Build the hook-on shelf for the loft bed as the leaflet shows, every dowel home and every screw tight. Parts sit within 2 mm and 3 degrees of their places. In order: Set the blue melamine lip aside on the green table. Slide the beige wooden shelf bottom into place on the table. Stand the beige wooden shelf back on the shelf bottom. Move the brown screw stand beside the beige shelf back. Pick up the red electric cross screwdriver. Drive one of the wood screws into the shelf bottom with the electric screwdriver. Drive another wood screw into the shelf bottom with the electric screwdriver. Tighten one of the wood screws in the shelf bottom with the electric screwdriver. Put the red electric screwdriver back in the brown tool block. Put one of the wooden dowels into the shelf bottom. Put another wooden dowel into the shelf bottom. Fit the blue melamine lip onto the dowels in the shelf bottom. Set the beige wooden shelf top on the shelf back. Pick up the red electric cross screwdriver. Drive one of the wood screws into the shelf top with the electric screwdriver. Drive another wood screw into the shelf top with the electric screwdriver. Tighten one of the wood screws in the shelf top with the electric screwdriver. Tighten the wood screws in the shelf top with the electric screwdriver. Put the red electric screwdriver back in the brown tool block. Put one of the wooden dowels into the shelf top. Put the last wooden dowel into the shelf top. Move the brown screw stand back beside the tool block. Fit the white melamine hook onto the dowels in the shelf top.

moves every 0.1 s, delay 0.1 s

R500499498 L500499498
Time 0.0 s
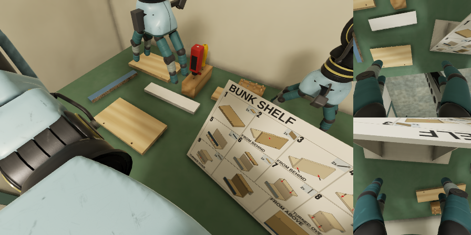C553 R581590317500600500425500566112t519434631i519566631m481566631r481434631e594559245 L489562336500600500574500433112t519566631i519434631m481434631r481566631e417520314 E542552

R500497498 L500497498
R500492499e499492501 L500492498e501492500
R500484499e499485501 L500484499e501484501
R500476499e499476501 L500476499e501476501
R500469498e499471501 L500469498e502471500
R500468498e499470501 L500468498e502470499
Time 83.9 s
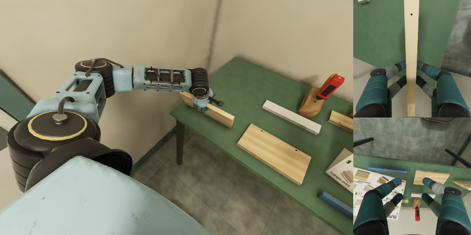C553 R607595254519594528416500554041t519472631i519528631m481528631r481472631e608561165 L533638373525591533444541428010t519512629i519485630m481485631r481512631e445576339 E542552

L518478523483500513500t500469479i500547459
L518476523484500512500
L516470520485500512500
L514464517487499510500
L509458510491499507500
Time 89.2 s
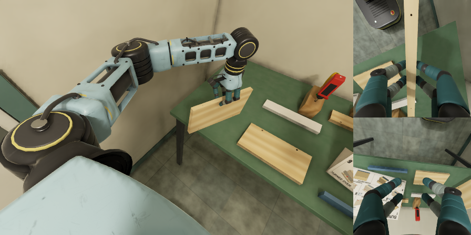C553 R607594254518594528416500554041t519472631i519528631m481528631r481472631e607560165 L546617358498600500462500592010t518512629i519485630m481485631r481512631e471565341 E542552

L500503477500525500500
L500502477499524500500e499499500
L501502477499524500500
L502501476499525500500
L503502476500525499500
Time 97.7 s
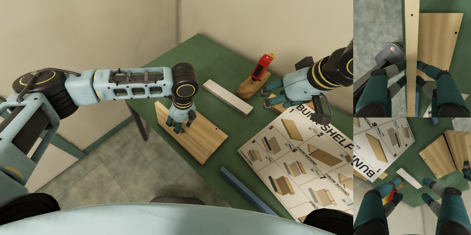C560 R564593321495594533401500484041t519472631i519528631m481528631r481472631e624559255 L500632319499600499568501573010t518512630i519486630m481486631r481512631e425573302 E500559

hold
hold
hold
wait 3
L500499499501500500500
L500499500
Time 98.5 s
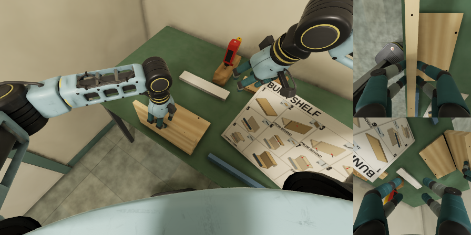C561 R552592329490594532404500471041t519472631i519528631m481528631r481472631e620558272 L488632319500600499558501582010t518512630i519486630m481486631r481512631e417573291 E492560

L501500502
L501500503
L501500504501499500500
L501500504
L500500502
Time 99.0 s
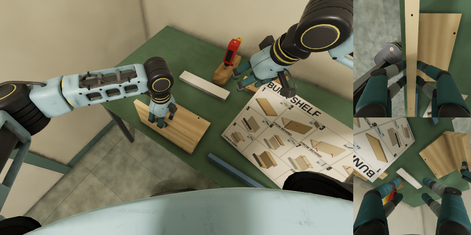C561 R552592329490594532404500471041t519472631i519528631m481528631r481472631e620558272 L488633321499600500557501582010t518512630i519486630m481486631r481512631e418573291 E492560

L500500500
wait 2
L500501499t500484493i500528485m500531482r500470482
Lt500501500i500500501m500500501r500500501
Lt500502500i500498500m500498500r500502500
Lt500504500i500496500m500496500r500504500
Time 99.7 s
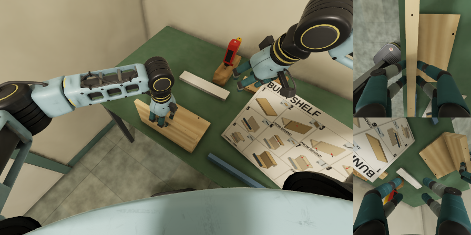C561 R552592330490594532404500471041t519472631i519528631m481528631r481472631e620558273 L489633321500600500557500582014t518514630i519484631m481484632r481514632e418573292 E492560

Lt500510500i500490499m500491499r500512499
Lt500519501i500482500m500483499r500521499
Lt500514501i500487500m500487500r500515500
Li500493500r500508500
Lm500498500
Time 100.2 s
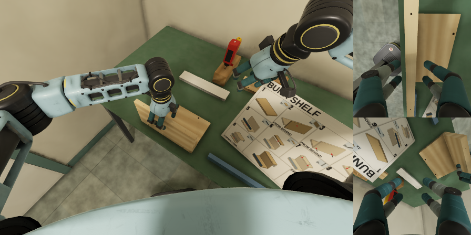C561 R552592329490594532404500471041t519472631i519528631m481528631r481472631e620558272 L489633321499600500557500582046t518531631i519469631m481469631r481531631e418573292 E492560

hold
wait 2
L499492499
L498483499
L496471498
L491464497
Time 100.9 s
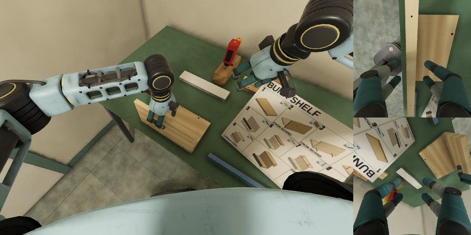C561 R552592329490594532404500471041t519472631i519528631m481528631r481472631e620558273 L488629321500600500557500582048t518532631i519468631m481468631r481532631e418571292 E492560

L475462495
L458464493
L445467491
L439469490
L438470488
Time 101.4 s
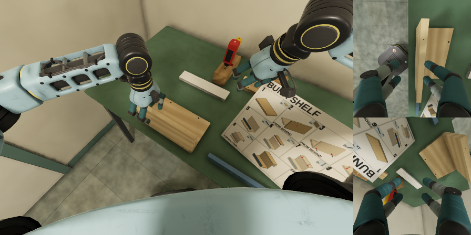C561 R551592329490594532404500471041t519472631i519528631m481528631r481472631e620558272 L473614319500600501557499582048t518532631i519468631m481468631r481532631e403565286 E492560

L437470487e455483466
L438470486
L439469487
L440469487
L441470488
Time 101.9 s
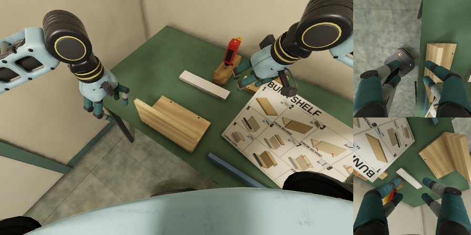C561 R552592330490594532404500471041t519472631i519528631m481528631r481472631e620558273 L447601314500600501557499582048t518532631i519468631m481468631r481532631e385558270 E492560

L448473489
L458478491
L474486494
hold
hold
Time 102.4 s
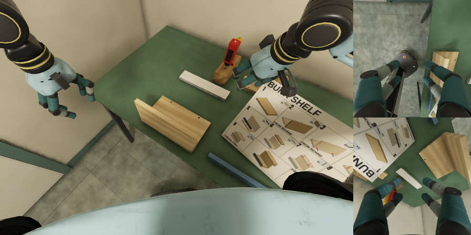C561 R552592330490594532404500471041t519472631i519528631m481528631r481472631e620558273 L432593311500600500557500582048t518532631i519468631m481468631r481532631e379556260 E492560

hold
hold
hold
B502498504
B508493517
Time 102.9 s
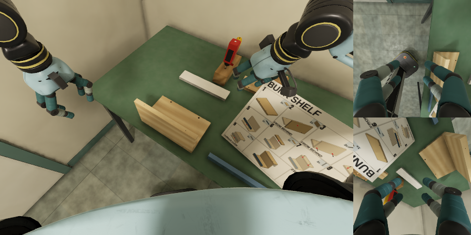C561 R552592330490594532404500471041t519472631i519528631m481528631r481472631e620558273 L432593311500600500557500582048t518532631i519468631m481468631r481532631e378555259 E492560

B517487535
B526481551
B533477562
B536474568
B535475568
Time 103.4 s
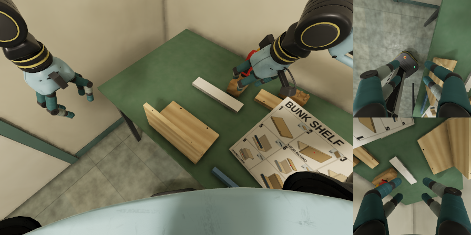C561 R552592330490594533404500471041t519472631i519528631m481528631r481472631e620558269 L432593312500600500557500582048t518532631i519468631m481468631r481532631e378556261 E492560

B531477561
B524482549
B516488532
L498499496 B507495514
hold
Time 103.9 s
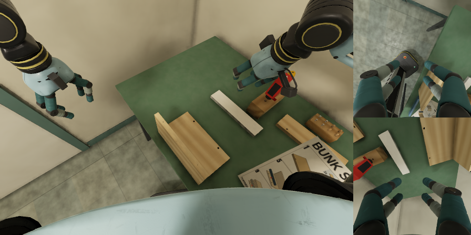C561 R551592329490594532404500471041t519472631i519528631m481528631r481472631e620558271 L431593311499600500557500582048t518532631i519468631m481468631r481532631e378555258 E492560

hold
hold
hold
hold
hold
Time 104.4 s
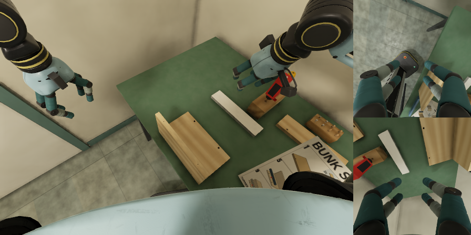C561 R552592330490594532404500471041t519472631i519528631m481528631r481472631e620558273 L431593311500600500557500582048t518532631i519468631m481468631r481532631e378555259 E492560

hold
hold
hold
hold
hold
R500502499 L500502499
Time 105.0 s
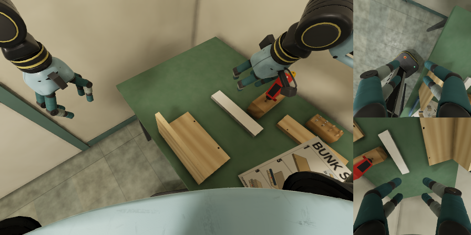C561 R552592330490594532404500471041t519472631i519528631m481528631r481472631e620558273 L431593311500600500557500582048t518532631i519468631m481468631r481532631e378555259 E492560

R500509499e500509501 L500509499e500509501
R500516498e500518501 L500517498e500518501
R500521499e499524501 L500521499e500523501
R500517499e500520501 L500517499e500520501
R500510499
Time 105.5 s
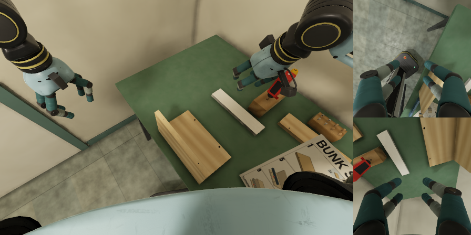C561 R552592330490594532404500471041t519472631i519528631m481528631r481472631e620558273 L432593311500600500557500582048t518532631i519468631m481468631r481532631e378555259 E492560

hold
hold
hold
hold
hold
